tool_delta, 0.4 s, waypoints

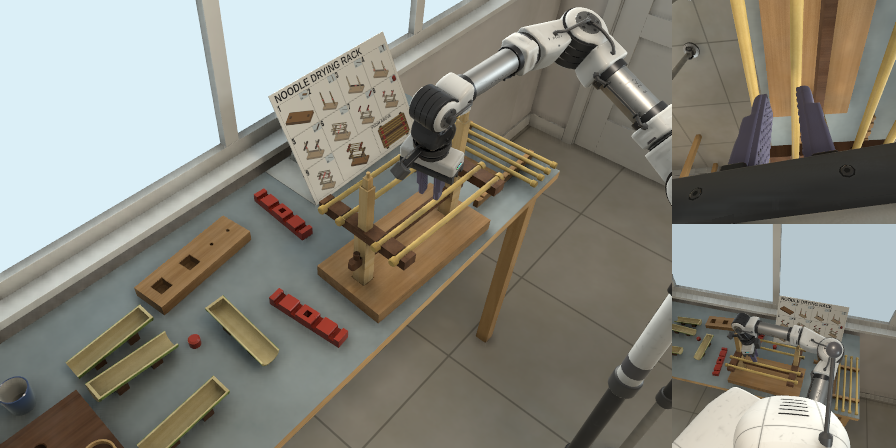R 188 832 893, 10 98 15, -82 0 57, 22. Base. Camera 1100, 0 72 69, 100 0 0

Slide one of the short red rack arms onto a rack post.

R587506463491498454517 B500500500
